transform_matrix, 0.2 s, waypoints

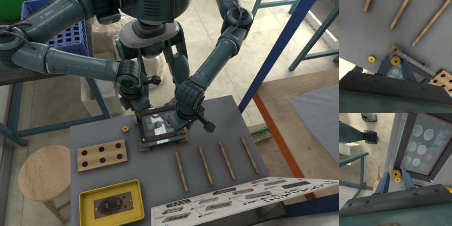R 368 -240 78, 0 1 -100, 96 28 0, 33. L 503 -122 79, 0 0 -100, 14 -99 0, 33. Base. Camera 759 -321 738, -44 24 -86, 44 90 3
right matrix: -0.282 0.959 -0.002 0.368 0.959 0.282 0.007 -0.240 0.007 0.000 -1.000 0.078; gripper: 0.033
left matrix: 0.990 0.138 -0.004 0.503 0.138 -0.990 -0.003 -0.122 -0.005 0.003 -1.000 0.079; gripper: 0.033
base: 0.000 0.000 0.000

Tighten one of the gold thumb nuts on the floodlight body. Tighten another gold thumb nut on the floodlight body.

right matrix: -0.718 0.696 -0.005 0.368 0.696 0.718 0.005 -0.239 0.007 0.000 -1.000 0.078
left matrix: 0.825 0.565 -0.002 0.503 0.565 -0.825 -0.005 -0.122 -0.005 0.003 -1.000 0.079
